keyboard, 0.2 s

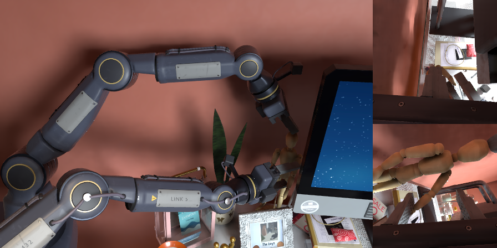R 269 628 685, 89 10 45, 20 -96 -18, 70. L 276 515 741, 60 79 -7, -12 0 -99, 0. Camera 1597, 0 56 83, 100 0 0

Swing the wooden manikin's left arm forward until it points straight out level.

R> d1 r16 s11 e6 j1 x1
